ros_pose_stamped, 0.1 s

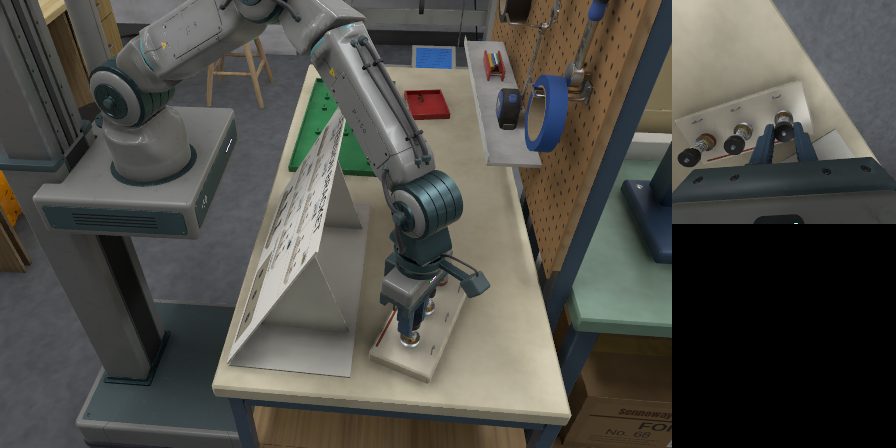R 562 -328 897, 0 0 -100, -56 -83 0, 25. Base. Camera 504 -849 1546, -8 74 -66, 100 9 -1
pose: {position: {x: 0.5622, y: -0.3277, z: 0.8972}, orientation: {x: 0.956, y: -0.292, z: 0.000, w: 0.000}}
gripper: {position: 0.0247}
base: {forward: 0.0000, left: 0.0000, turn_left: 0.000}

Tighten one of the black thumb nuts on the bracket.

pose: {position: {x: 0.5622, y: -0.3280, z: 0.8961}, orientation: {x: 0.956, y: -0.293, z: 0.000, w: 0.000}}
gripper: {position: 0.0094}
base: {forward: 0.0000, left: 0.0000, turn_left: -0.001}
